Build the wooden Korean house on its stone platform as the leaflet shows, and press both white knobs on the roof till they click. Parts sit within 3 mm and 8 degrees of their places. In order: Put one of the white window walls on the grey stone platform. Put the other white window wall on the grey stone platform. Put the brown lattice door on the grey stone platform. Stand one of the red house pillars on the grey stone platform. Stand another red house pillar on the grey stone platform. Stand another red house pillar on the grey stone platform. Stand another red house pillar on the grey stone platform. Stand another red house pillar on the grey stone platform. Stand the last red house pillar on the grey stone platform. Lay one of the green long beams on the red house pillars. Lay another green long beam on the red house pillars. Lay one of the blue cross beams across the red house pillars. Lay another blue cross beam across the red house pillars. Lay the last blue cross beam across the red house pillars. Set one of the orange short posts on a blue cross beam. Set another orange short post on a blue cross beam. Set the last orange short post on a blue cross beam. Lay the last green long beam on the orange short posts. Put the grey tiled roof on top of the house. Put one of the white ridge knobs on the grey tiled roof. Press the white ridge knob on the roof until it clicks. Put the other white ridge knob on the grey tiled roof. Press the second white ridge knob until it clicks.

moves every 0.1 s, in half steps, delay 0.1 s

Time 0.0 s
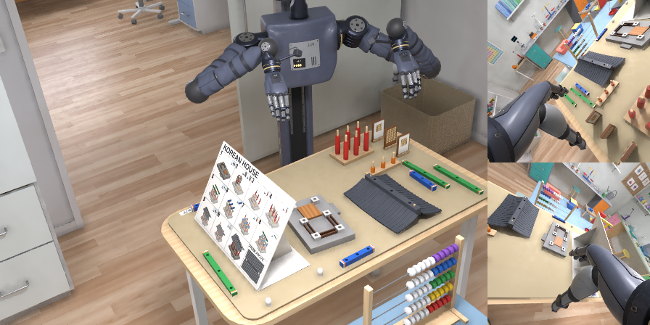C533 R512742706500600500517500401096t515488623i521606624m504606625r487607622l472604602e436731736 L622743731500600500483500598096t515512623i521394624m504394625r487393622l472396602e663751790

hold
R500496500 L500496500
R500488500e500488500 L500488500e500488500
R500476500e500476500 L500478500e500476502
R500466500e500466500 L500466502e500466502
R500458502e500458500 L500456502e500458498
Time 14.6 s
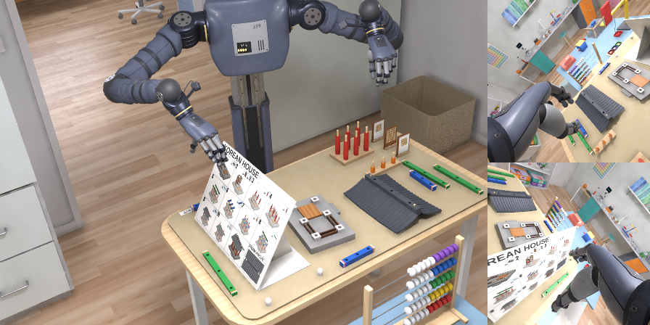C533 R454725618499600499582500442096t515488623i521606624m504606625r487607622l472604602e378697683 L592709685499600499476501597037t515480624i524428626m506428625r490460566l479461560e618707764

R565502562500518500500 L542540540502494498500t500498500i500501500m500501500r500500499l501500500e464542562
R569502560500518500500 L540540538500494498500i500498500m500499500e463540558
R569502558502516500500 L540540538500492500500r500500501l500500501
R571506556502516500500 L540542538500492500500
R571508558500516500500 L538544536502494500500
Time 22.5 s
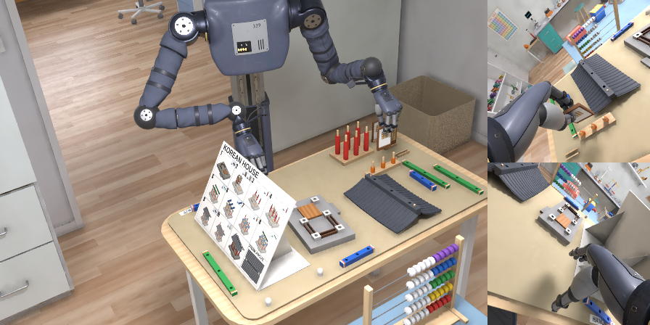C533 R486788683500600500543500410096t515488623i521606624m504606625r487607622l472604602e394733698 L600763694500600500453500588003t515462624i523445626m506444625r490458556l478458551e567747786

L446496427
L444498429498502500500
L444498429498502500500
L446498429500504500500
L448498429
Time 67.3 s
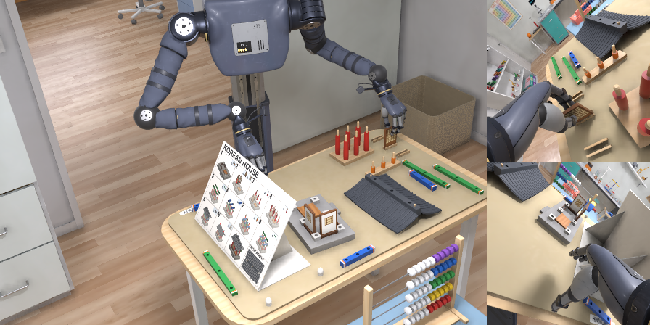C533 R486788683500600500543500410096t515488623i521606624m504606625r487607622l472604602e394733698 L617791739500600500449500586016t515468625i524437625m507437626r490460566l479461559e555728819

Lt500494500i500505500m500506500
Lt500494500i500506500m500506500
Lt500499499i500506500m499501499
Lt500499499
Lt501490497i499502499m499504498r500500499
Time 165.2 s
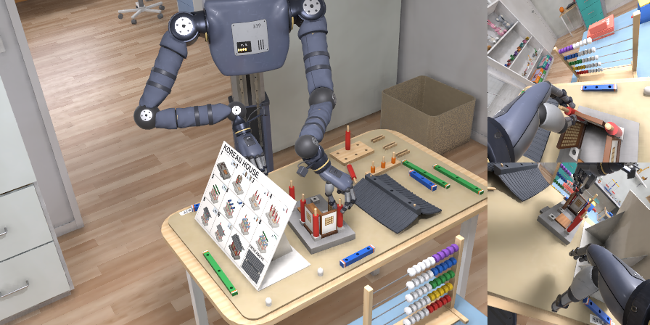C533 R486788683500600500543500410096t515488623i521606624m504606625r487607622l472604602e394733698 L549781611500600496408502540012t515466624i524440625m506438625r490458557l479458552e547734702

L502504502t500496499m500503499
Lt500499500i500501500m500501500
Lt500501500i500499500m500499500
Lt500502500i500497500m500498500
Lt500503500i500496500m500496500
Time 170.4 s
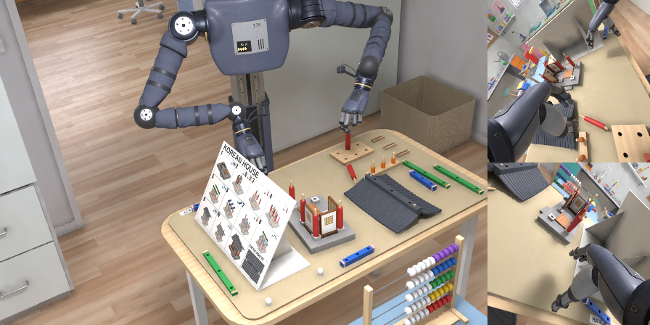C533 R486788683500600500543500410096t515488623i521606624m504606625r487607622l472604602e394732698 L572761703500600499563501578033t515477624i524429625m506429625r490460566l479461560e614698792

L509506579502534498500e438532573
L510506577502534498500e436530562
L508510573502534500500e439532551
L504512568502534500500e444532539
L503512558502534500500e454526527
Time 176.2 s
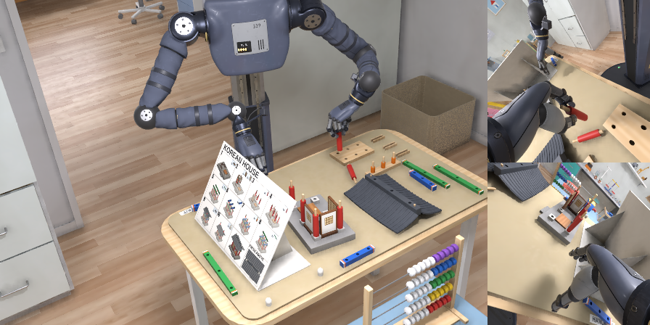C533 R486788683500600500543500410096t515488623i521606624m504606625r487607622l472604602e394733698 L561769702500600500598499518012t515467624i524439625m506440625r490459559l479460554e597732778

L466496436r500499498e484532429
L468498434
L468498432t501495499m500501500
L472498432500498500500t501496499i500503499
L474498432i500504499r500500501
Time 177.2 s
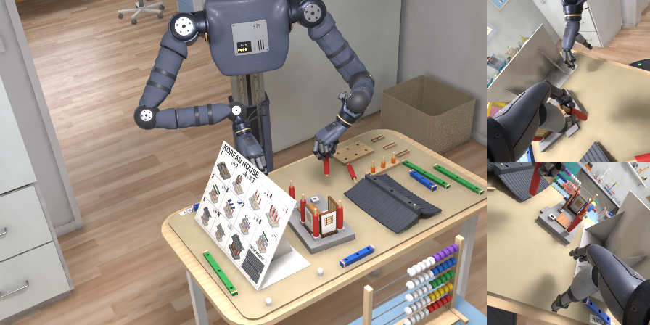C533 R486788683500600500543500410096t515488623i521606624m504606625r487607622l472604602e394733698 L546769668500600501598500520012t516467624i524439625m506440625r490458559l478459553e588740742

L476504428l500500499
L478504429
L484504429
L494506428
L504510428
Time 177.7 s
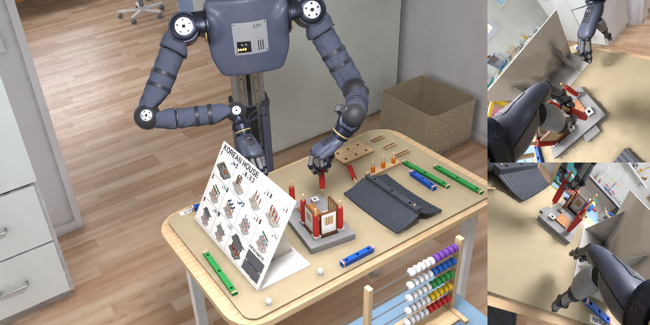C533 R486788683500600500543500410096t515488623i521606624m504606625r487607622l472604602e394733698 L540771648500600501598500520012t516466624i524439625m506440625r490458558l478459552e580739724

L512518433
L513524443
L508526464
L503526488
L500516500t500495499i500504499
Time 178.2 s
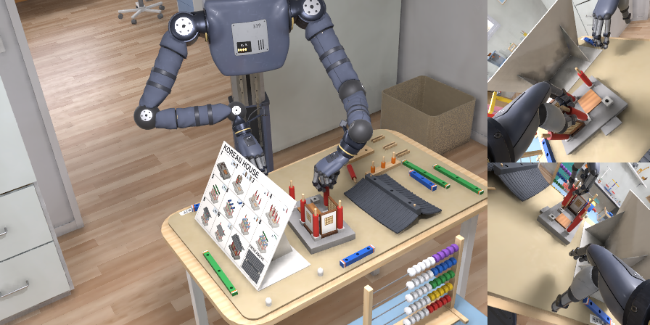C533 R486788683500600500543500410096t515488623i521606624m504606625r487607622l472604602e394733698 L542776632500600501598500520012t516466624i524439625m506440625r490458558l478459552e574733711

Lt500496499i500503499m500501500r500500501l501500501
L500500500l501501501
hold
Lr500500501l500501501
hold
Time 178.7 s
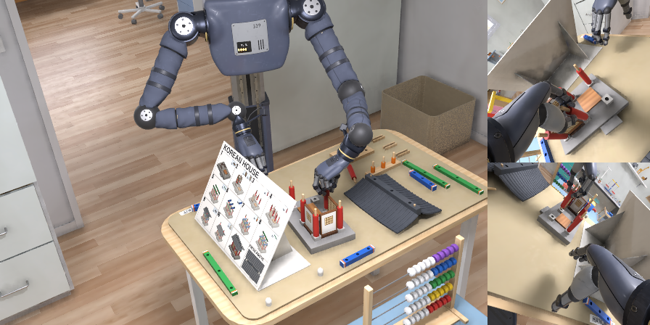C533 R486788683500600500543500410096t515488623i521606624m504606625r487607622l472604602e394733698 L542778632500600500598500520012t515467624i524439625m506440625r490458559l478460554e574733711

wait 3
L500500498498500500500
L500500496496500502500
L500502496494500502500
L500506498
hold
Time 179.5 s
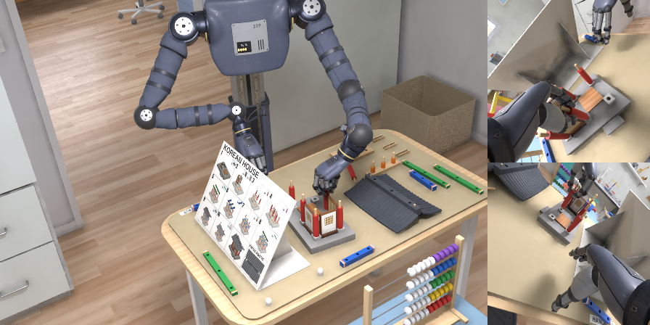C533 R486788683500600500543500410096t515488623i521606624m504606625r487607622l472604602e394733698 L542778631499600497598501520012t515467624i524439625m506440625r490458559l478460554e574734711

hold
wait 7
L500500500
L500502498
hold
L500504500
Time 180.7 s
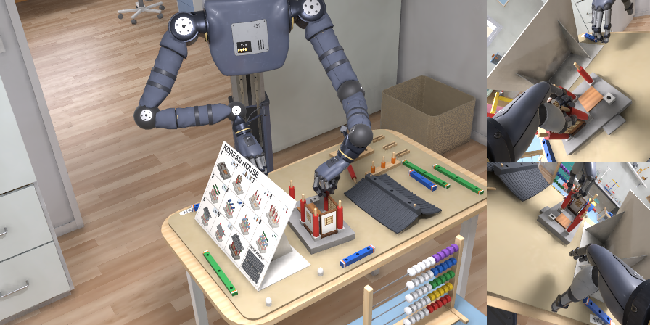C533 R486788683500600500543500410096t515488623i521606624m504606625r487607622l472604602e394733698 L542779631499600497598501520012t515467624i524439625m506440625r490458559l478460554e574734712

L500506502
L500506500
L500504500
L500504500
L500504500
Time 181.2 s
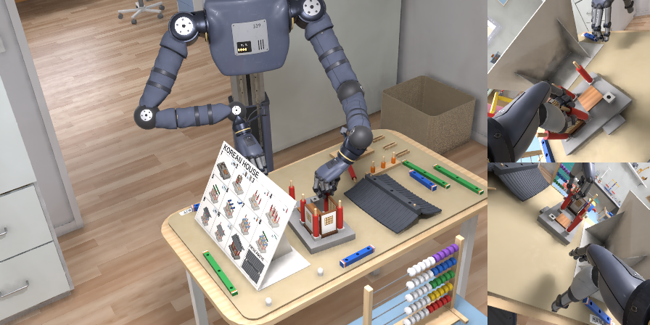C533 R486788683500600500543500410096t515488623i521606624m504606625r487607622l472604602e394733698 L542780631499600497598501520012t515467624i524439625m506440625r490458559l478460554e573734712

L500502500
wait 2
L500502502t502495499
L500504502
L500506500
hold
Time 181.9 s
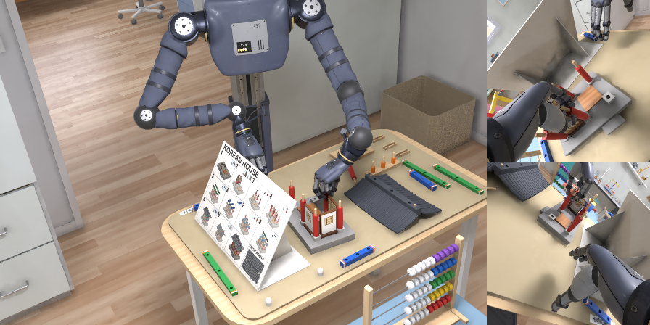C533 R486788683500600500543500410096t515488623i521606624m504606625r487607622l472604602e394733698 L542781631499600497598501520012t516467624i524439625m506440625r490458559l478460554e573734712

L500502500
hold
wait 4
Lt500495499
hold
hold
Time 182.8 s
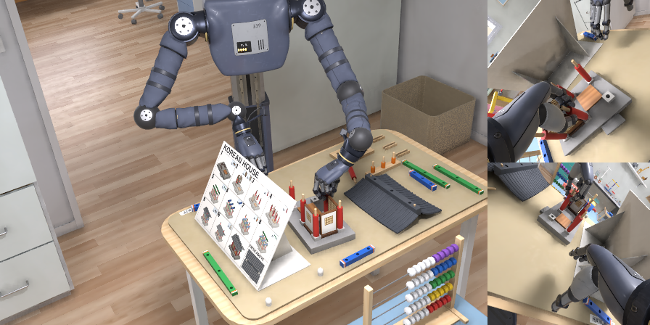C533 R486788683500600500543500410096t515488623i521606624m504606625r487607622l472604602e394733698 L542782631499600497598501520012t516467624i524439625m506440625r490458559l478460554e573734712

Lt500497500i499502500
Lt501500500i500501500m500501500
Lt500501500i500499500m500499500
Lt500503500i500497500m500497500
Lt500504500i500496500m500495500
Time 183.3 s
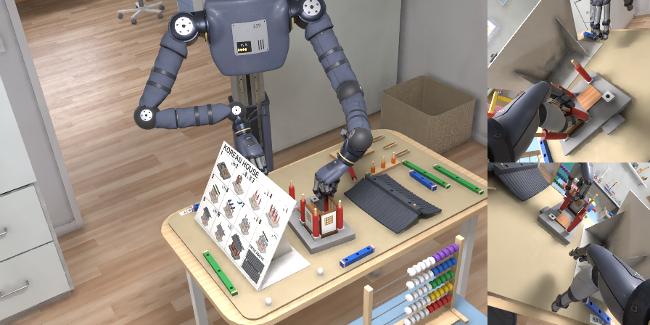C533 R486788683500600500543500410096t515488623i521606624m504606625r487607622l472604602e394733698 L542782631499600497598501520014t516468625i524438625m506440625r490458559l478460554e573734712

Lt500505500i500495500m500494500r500501501l500500501
Li500497500r500502503l500500502
Lt499503500r500501505
hold
Lr500500502l500500502
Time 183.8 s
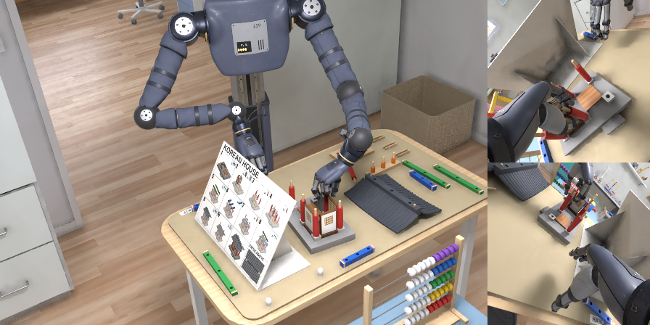C533 R486788683500600500543500410096t515488623i521606624m504606625r487607622l472604602e394733698 L542782631499600497598501520025t516473625i524433625m506433625r490460563l478460556e573734712

Lr500500502
hold
Ll501500502
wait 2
L500488500l500501501
L500474500
L500462500
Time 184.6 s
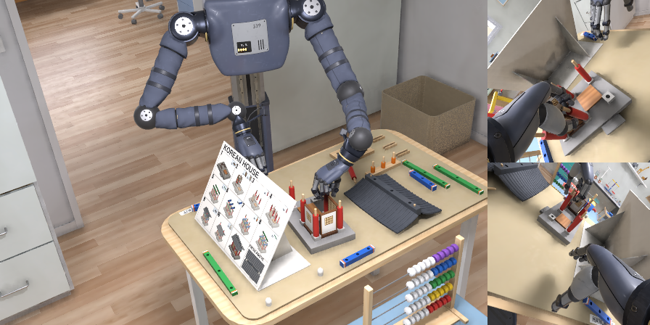C533 R486788683500600500543500410096t515488623i521606624m504606625r487607622l472604602e394733698 L542781631499600497598501520026t515474625i524433625m506433625r490460566l479460559e573734712

L500456502
L500454500
L500456498
L500464498
L500474500
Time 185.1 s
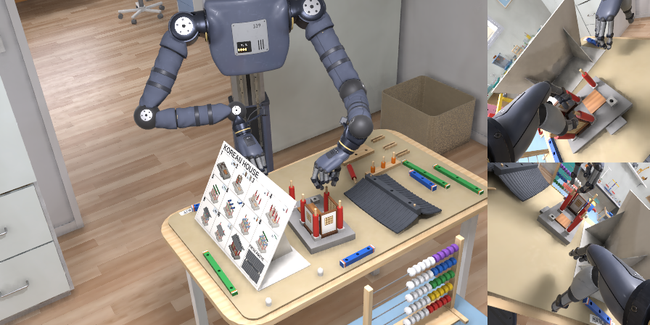C533 R486788683500600500543500410096t515488623i521606624m504606625r487607622l472604602e394733698 L542769631499600497598501520026t515474625i524433625m506433625r490460566l478461559e576732710

hold
L500496500
L500500500
hold
hold
hold
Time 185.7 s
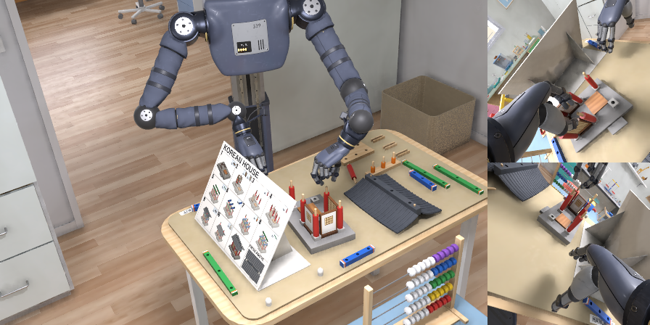C533 R486788683500600500543500410096t515488623i521606624m504606625r487607622l472604602e394733698 L542767631499600497598501520026t515474625i524433625m506433625r490460566l478461559e576732710

L505498510500490502500t500504500i500495500m500495500
L511494521500480502500
L516492531500474500500
L520492535502468500500
L520492537502466500500
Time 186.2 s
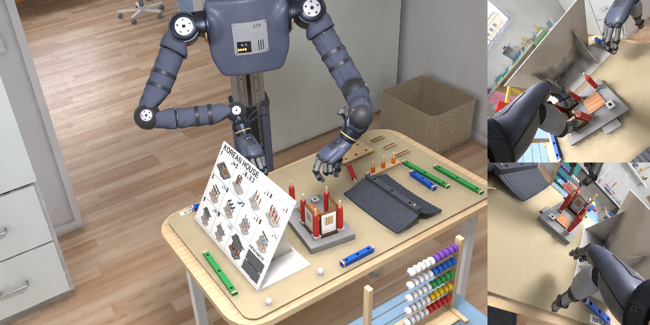C533 R486788683500600500543500410096t515488623i521606624m504606625r487607622l472604602e394733698 L545765636499600497594502535034t515478625i524428625m506428625r490460566l478461559e579735716

L518492537502466500500
L518492535502466500500e507522552
L520492535502466500500
L518494535502466500500
L518496535502464500500
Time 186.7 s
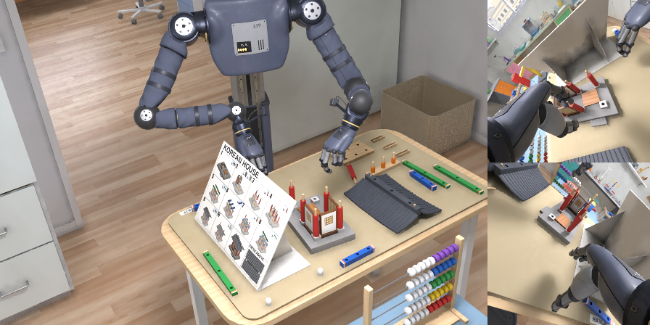C533 R486788683500600500543500410096t515488623i521606624m504606625r487607622l472604602e394733698 L550763646499600498578502563035t515478625i524428625m506428625r490460566l478461559e582741731

L516498533502464500500
L516498533502466498500
L514498531502466498500
L514498531502466500500
L514500531500466500500
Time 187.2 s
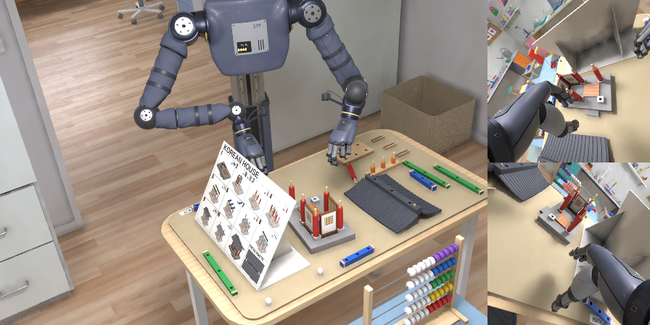C533 R486788683500600500543500410096t515488623i521606624m504606625r487607622l472604602e394733698 L555762655500600500553500585035t515478625i524428625m506428625r490460566l478461559e582744744

L516502533500466500500
L514504533500466500500
L516504531500466500500e474514541
L514506529502466500500
L514508529502464500500
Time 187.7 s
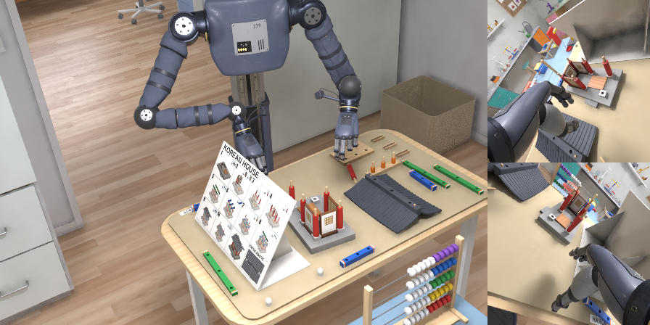C533 R486788683500600500543500410096t515488623i521606624m504606625r487607622l472604602e394733698 L559763663499600499523501597035t515478625i524428625m506428625r490460566l478461559e578748757

L514508529500464498500
L514508529500466498500
L512510529500466500500
L512512527500466500500
L512512527500466498500
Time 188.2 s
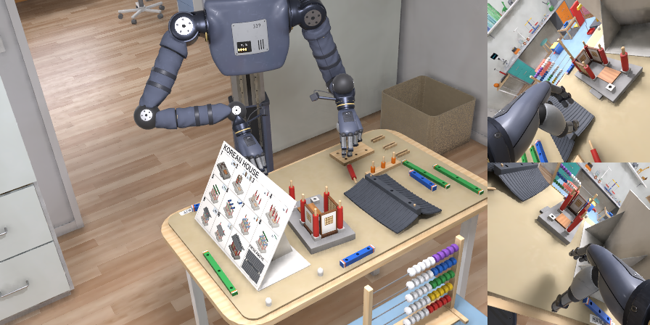C533 R486788683500600500543500410096t515488623i521606624m504606625r487607622l472604602e394733698 L563766671499600499490501599035t515478625i524428625m506428625r490460566l478461559e570751766

L512512527502466498500
L513512525502466500500
L513514525500466500500
L513514523500466500500e477502521
L511514523500464500500e495498518
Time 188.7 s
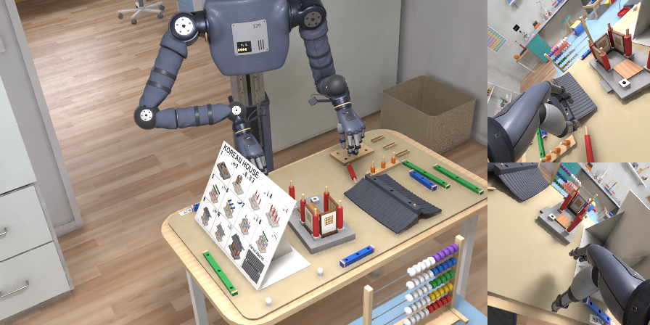C533 R486788683500600500543500410096t515488623i521606624m504606625r487607622l472604602e394733698 L566769678500600500459500591035t515478625i524428625m506428625r490460566l478461559e559752773

L511514521500464498500e503496514
L511516521502466498500e501496512
L509518519502466500500e488500507
L507518516500466500500e486502505
L505520514500466500500e494502502
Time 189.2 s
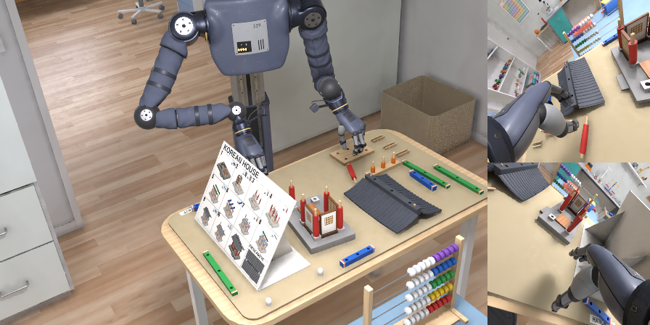C533 R486788683500600500543500410096t515488623i521606624m504606625r487607622l472604602e394733698 L569774684500600500429500571035t515478625i524428625m506428625r490460566l478461559e557752778

L507522516500466500500e504500500
L509522517500466500500e506500498
L509522517500464500500e506500494
L507524514502464500500e502500492
L507526512502466500500e490502491
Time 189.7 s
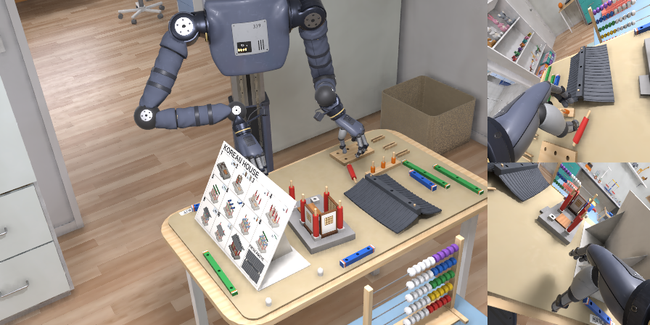C533 R486788683500600500543500410096t515488623i521606624m504606625r487607622l472604602e394733698 L571779688500600500411500546035t515478625i524428625m506428625r490460566l478461559e558752778

L505528512500466500500e490504491
L505530512500466500500e497504490
L507530512500466500500e489504487
L507532510500466500500
L505534510500464500500
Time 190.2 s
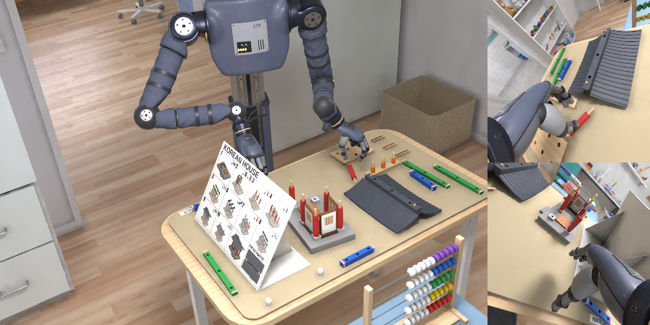C533 R486788683500600500543500410096t515488623i521606624m504606625r487607622l472604602e394733698 L573787691500600500401500516035t515478625i524428625m506428625r490460566l478461559e556753775

L503532510502466500500
L502524508502474500500
L500516504500484500500
L500508502500492498500
hold
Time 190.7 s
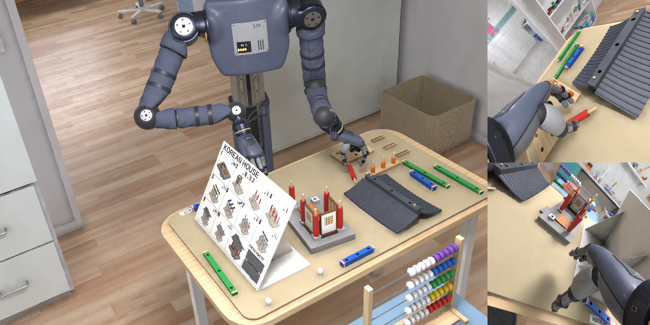C533 R486788683500600500543500410096t515488623i521606624m504606625r487607622l472604602e394733698 L573794693500600500400500492035t515478625i524428625m506428625r490460566l478461559e548754772

L500500500500500500500
hold
hold
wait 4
L500510500
L500522498
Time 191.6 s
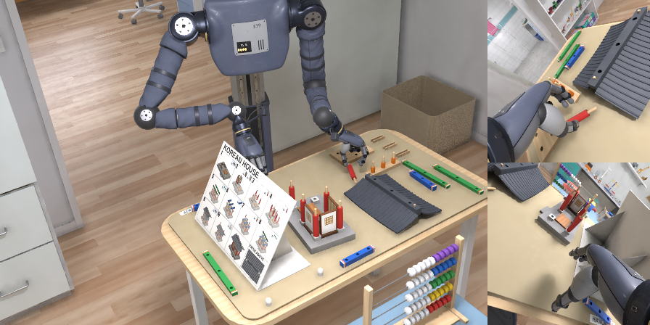C533 R486788683500600500543500410096t515488623i521606624m504606625r487607622l472604602e394733698 L573794693500600500400500492035t515478625i524428625m506428625r490460566l478461559e548754772

L500532498e506500500
L502536498e520498501
L502538498e530498500
L500536500e532496498
L500530500e528496498
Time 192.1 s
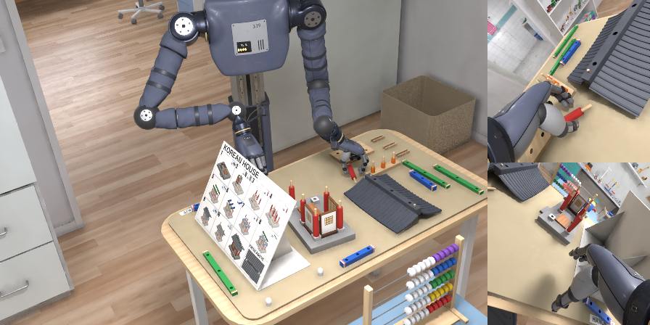C533 R486788683500600500543500410096t515488623i521606624m504606625r487607622l472604602e394733698 L574803692500600500400500492035t515478625i524428625m506428625r490460566l478461559e551754772

L500520500e520498497
Le510500499
hold
L500500500
hold
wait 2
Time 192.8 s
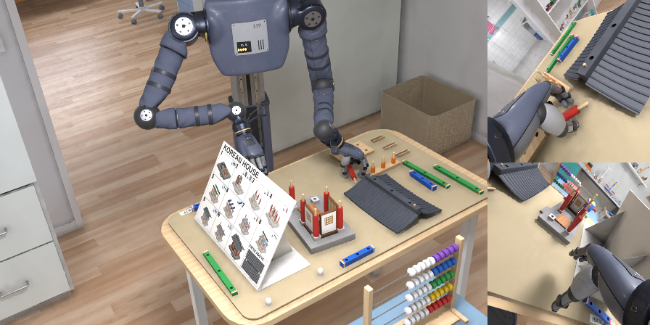C533 R486788683500600500543500410096t515488623i521606624m504606625r487607622l472604602e394733698 L574807692500600500400500492035t515478625i524428625m506428625r490460566l478461559e555754771

Lt500489500i500509500m500508500
Lt500486500i500512500m500512500
Lt500492500i500513500m500512500
Lt500494499i499506500m500505500
Lt500495498i499501499m500501499
Lt501489497i499501499m500501499r500500498l501500498
